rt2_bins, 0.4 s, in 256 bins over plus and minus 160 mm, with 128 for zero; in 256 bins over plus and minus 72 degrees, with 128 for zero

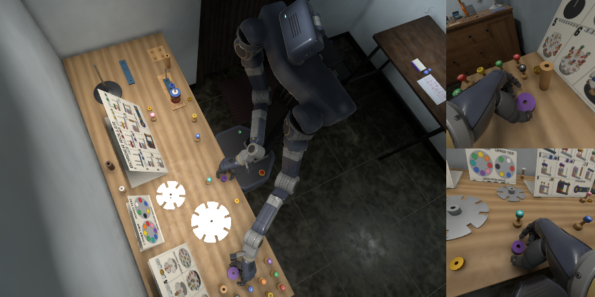R 334 197 26, 23 35 -91, 84 -54 0, 30, tips 15 16 125, 15 78 126, 6 43 74, -10 41 66, -21 39 60. L 496 624 46, 42 -2 -91, -4 -100 0, 43, tips 15 -7 124, 16 -86 125, 6 -43 74, -10 -40 66, -21 -39 59. Base. Camera 656 430 1393, -26 -26 -93, -89 44 13

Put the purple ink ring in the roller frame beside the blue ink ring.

0 128 127 121 128 128 128 177 128 130 128 128 126 128 128 128 128 128 128 128 128 128 128 128 128 128 128 128 128 141 128 128 128 128 128 128 128 128 128 128 128 128 128 128 128 128 128 128
